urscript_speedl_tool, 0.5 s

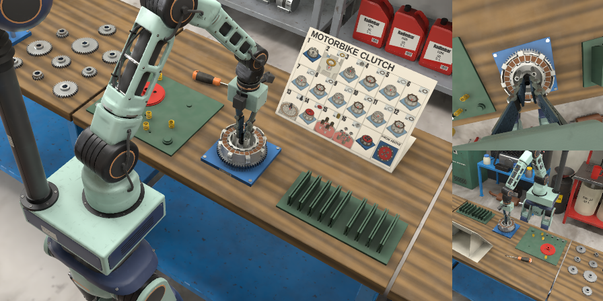R 103 1132 1158, 0 100 0, 84 0 -55, 13. Base. Camera 2113, 3 72 69, 100 -5 0

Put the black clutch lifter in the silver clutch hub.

speedl(in_tool([0.000, 0.000, 0.001, 0.00, 0.00, 0.00]), a=5)
rq_move(204)
set_base([0.000, 0.000, 0.000])
